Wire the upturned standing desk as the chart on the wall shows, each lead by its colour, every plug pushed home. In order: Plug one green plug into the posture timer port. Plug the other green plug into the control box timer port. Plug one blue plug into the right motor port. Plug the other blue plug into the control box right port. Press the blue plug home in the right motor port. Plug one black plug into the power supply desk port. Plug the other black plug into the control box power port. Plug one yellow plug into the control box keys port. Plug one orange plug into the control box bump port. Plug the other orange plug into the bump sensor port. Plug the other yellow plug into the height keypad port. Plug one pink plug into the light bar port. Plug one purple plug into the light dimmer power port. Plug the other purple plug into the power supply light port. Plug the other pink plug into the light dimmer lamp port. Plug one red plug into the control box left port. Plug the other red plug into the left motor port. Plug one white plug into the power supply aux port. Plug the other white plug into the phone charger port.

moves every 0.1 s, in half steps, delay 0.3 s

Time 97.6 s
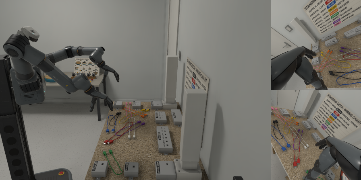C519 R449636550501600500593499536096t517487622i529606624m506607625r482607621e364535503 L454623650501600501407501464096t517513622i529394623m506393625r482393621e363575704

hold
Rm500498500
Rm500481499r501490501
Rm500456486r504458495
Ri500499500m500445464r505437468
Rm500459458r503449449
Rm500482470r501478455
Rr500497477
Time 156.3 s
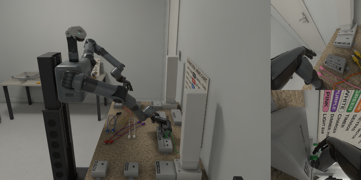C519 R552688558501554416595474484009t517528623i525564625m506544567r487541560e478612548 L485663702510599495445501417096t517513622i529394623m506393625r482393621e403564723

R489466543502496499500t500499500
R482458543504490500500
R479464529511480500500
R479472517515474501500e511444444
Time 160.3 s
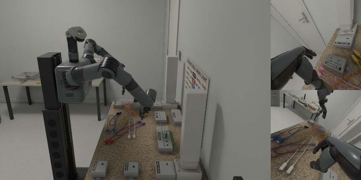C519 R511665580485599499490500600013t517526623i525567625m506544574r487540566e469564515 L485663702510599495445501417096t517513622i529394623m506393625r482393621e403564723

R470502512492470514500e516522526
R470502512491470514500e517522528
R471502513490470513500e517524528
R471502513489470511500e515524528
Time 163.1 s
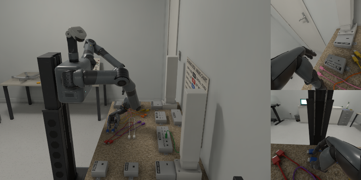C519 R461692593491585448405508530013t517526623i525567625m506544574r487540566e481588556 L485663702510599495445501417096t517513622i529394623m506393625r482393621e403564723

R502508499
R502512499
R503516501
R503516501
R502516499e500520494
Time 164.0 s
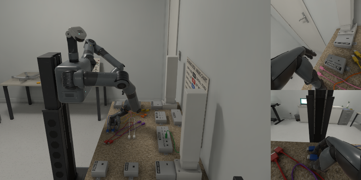C519 R462696593491585448405508530013t517526623i525567625m506544574r487540566e481593557 L485663702510599495445501417096t517513622i529394623m506393625r482393621e403564723

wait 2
Rt500504500i500494500
Rt500505500
Ri500493499
Rt499504500i499493499
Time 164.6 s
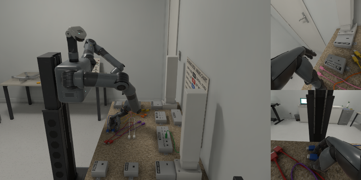C519 R462697593491585448405508530013t517525623i525567625m506544574r487540566e481595556 L485663702510599495445501417096t517513622i529394623m506393625r482393621e403564723

Rt500504499
Rt501518494i499483493m500500498r500501498
Rt503530488i498472486m500500497r500500497
Rt503527490i498475488m500500497r500500497
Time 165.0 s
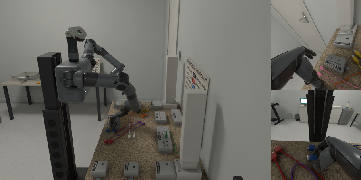C519 R462697593491585448405508530008t517528624i525561625m506544574r487540566e481595556 L485663702510599495445501417096t517513622i529394623m506393625r482393621e403564723

R498496501t504529488i498473486m500500497r500500497
R498490501t506532486i498470483m500500497r500500497
R499484498m500500497r500500497
R499482498t508524491i498476488m500500497r500500497
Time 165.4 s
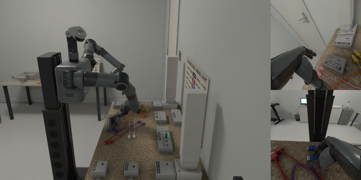C519 R462697593491585448405508530005t516530623i525559625m506544572r487540564e481595556 L485663702510599495445501417096t517513622i529394623m506393625r482393621e403564723

Rt509516495i499483493m500500497
Rt509514496i499485494m500500497r500501497
Rm500500497
Ri499485494m500500497
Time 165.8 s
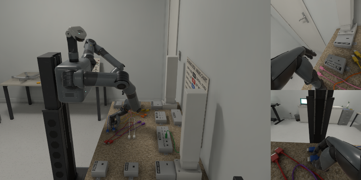C519 R462694593491585448405508530003t512532622i525559625m506544568r487540560e481592555 L485663702510599495445501417096t517513622i529394623m506393625r482393621e403564723

Rt504516495m500501498r500501499
hold
R500494500
R500486500
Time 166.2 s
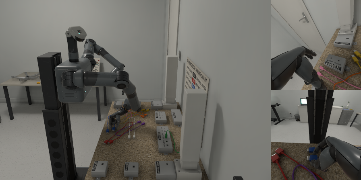C519 R462694593491585448405508530006t517530623i525559625m506544564r487541557e481592555 L485663702510599495445501417096t517513622i529394623m506393625r482393621e403564723

R502476499
R504468499
R512462498
R517456494
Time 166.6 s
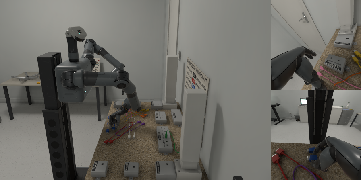C519 R462693593491585448405508530006t517530623i525560625m506545563r487542557e481591555 L485663702510599495445501417096t517513622i529394623m506393625r482393621e403564723

R524452489506506500500
R530452484515514499500
R533460481520520497500
R535466480524524495500
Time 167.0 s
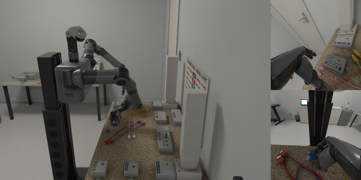C519 R464685592491585448405508530006t517530623i525560625m506545563r487542557e481585552 L485663702510599495445501417096t517513622i529394623m506393625r482393621e403564723

R533472481524524495500
R531476481524524495500
R530478484523524493500
R531480481522524491500
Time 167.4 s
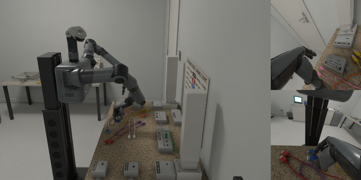C519 R471676589487592462410505543006t517530623i525560625m506545563r487542557e480578537 L485663702510599495445501417096t517513622i529394623m506393625r482393621e403564723

R534482478524524489500
R538480477524524489500
R543480477521524488500
R548482475521524488500
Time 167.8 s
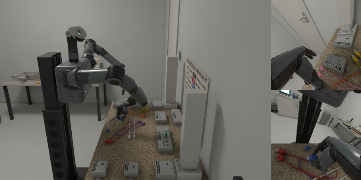C519 R477672586487597481419501559006t517530623i525560625m506545563r487542557e475576521 L485663702510599495445501417096t517513622i529394623m506393625r482393621e403564723

R550484474517520489500
R548486473513516491500
R543488479508510493500
R537492484505506496500
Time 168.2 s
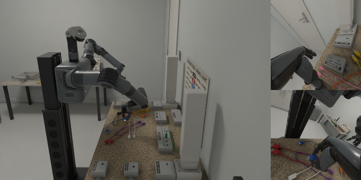C519 R487668582495600499431497573006t517530623i525560625m506545563r487542557e468576507 L485663702510599495445501417096t517513622i529394623m506393625r482393621e403564723

R527496487
R522496490
R513496495
R504498499
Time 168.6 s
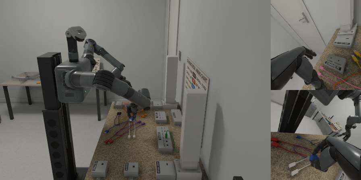C519 R496665577500600506437495578006t517530623i525560625m506545563r487542557e464577502 L485663702510599495445501417096t517513622i529394623m506393625r482393621e403564723

hold
hold
hold
hold
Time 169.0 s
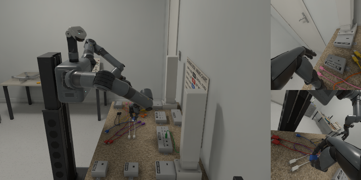C519 R499665576500600506438495578006t517530623i525560625m506545563r487542557e465577502 L485663702510599495445501417096t517513622i529394623m506393625r482393621e403564723

R500500500
hold
hold
R501494502
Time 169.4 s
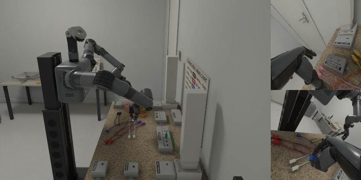C519 R499665576500600506438495578006t517530623i525560625m506545563r487542557e465577502 L485663702510599495445501417096t517513622i529394623m506393625r482393621e403564723

R500486506
R499476509
R500470511
R499460515e498476505
R499452520
R500446522
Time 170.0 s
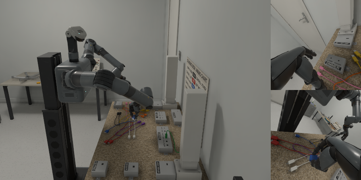C519 R499662577500600506438495578006t517530623i525560625m506545563r487542557e464576502 L485663702510599495445501417096t517513622i529394623m506393625r482393621e403564723

R500440523
R500438523
R500438522
R500438523500502500500
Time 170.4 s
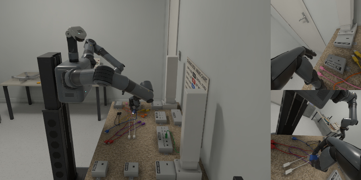C519 R499652581501600506438495578006t517530623i525560625m506545563r487542557e464571503 L485663702510599495445501417096t517513622i529394623m506393625r482393621e403564723

R501438525
R501438525500502500500
R500438523500504500500e496470512
R500438523
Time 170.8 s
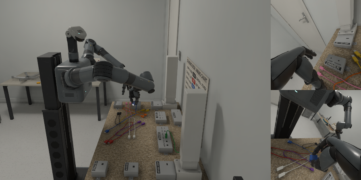C519 R499641585501600506438496578006t517530623i525560625m506545563r487542557e463565505 L485663702510599495445501417096t517513622i529394623m506393625r482393621e403564723

R500438523502504499500
R502440523502506499500
R502440523501506502500
R500440523501508502500
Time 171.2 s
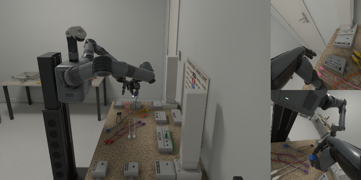C519 R500627590501600506440496580006t517530623i525560625m506545563r487542557e463559507 L485663702510599495445501417096t517513622i529394623m506393625r482393621e403564723

R499440526500508500500
R500440528500510500500
R500440528500510500500
R501440530500512500500e490470519
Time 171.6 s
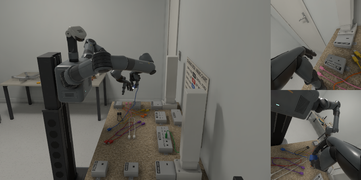C519 R500612596501600507444495583006t517530623i525560625m506545563r487542557e462555510 L485663702510599495445501417096t517513622i529394623m506393625r482393621e403564723

R500442532500514500500
R500446532500518500500
R500454532502520499500
R503478529502516499500
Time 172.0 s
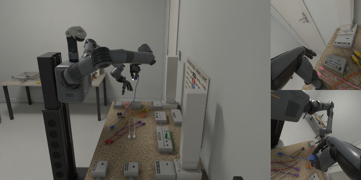C519 R500601601501600506449495586006t517530623i525560625m506545563r487542557e461550513 L485663702510599495445501417096t517513622i529394623m506393625r482393621e403564723

R502508523500510500500
R501524513
R501524504
R500514500
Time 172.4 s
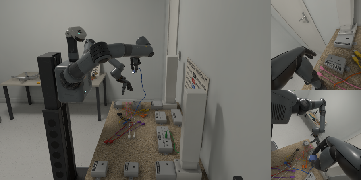C519 R500590609502600506462495592006t517530623i525560625m506545563r487542557e459545517 L485663702510599495445501417096t517513622i529394623m506393625r482393621e403564723

hold
hold
R499500498
hold
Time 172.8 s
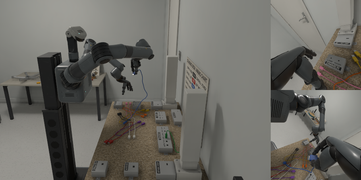C519 R500595611502600506464495593006t517530623i525560625m506545563r487542557e460546517 L485663702510599495445501417096t517513622i529394623m506393625r482393621e403564723

hold
hold
hold
hold
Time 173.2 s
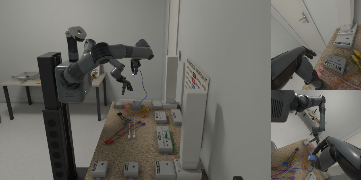C519 R500595611502600506464495593006t517530623i525560625m506545563r487542557e460546517 L485663702510599495445501417096t517513622i529394623m506393625r482393621e403564723

hold
hold
hold
hold
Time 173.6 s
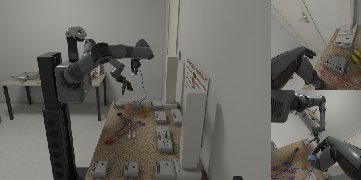C519 R500595611502600506464495593006t517530623i525560625m506545563r487542557e460546517 L485663702510599495445501417096t517513622i529394623m506393625r482393621e403564723

hold
hold
hold
hold
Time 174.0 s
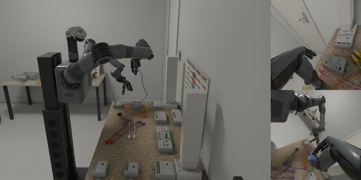C519 R500595611502600506464495593006t517530623i525560625m506545563r487542557e460546517 L485663702510599495445501417096t517513622i529394623m506393625r482393621e403564723

hold
hold
hold
hold
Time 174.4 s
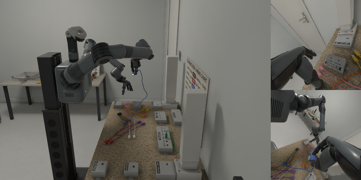C519 R500595611502600506464495593006t517530623i525560625m506545563r487542557e460546517 L485663702510599495445501417096t517513622i529394623m506393625r482393621e403564723

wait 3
R503492501
R506482504
R511472506
R514464508
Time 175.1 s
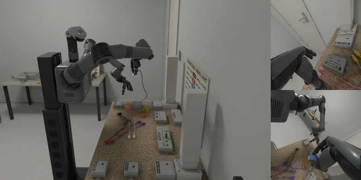C519 R500595611502600506464495593006t517530623i525560625m506545563r487542557e460546517 L485663702510599495445501417096t517513622i529394623m506393625r482393621e403564723

R514458508
R516454507
R516454507t505516496r500501500
R516456507
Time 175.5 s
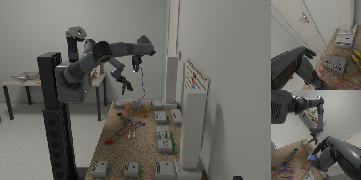C519 R503588612502600506463495593006t517530623i525560625m506545563r487542557e461545520 L485663702510599495445501417096t517513622i529394623m506393625r482393621e403564723

R516456509
R519454510
R516458509
R516462507
